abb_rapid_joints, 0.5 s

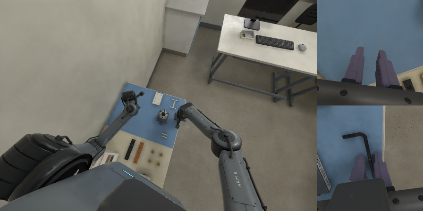R joints 60 -1 -119 47 -50 -6 128, 454 -37 17, 0 0 -100, 29 -96 0, 18. L joints -10 11 -9 109 52 -102 112, 349 299 147, 0 0 -100, -46 -89 0, 24. Torso joints 648. Base. Camera 207 25 933, 29 16 -94, 47 -88 0
T_ROB_R: MoveAbsJ [59.8,-1.5,-118.9,47.5,-50.2,-5.6,128.3], vmax, fine, tool0;
T_ROB_R: g_MoveTo 17.9;
T_ROB_L: MoveAbsJ [-10.1,10.9,-9.3,109.0,52.2,-101.5,112.1], vmax, fine, tool0;
T_ROB_L: g_MoveTo 24.1;
Set_torso [647.8];
Set_base [0.0,0.0,0.0];

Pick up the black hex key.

T_ROB_R: MoveAbsJ [59.3,-1.8,-119.1,46.6,-49.8,-5.5,127.9], vmax, fine, tool0;
T_ROB_R: g_MoveTo 0.0;
T_ROB_L: MoveAbsJ [-10.1,10.9,-9.2,109.0,52.2,-101.5,112.0], vmax, fine, tool0;
Set_base [0.1,-0.2,0.0];
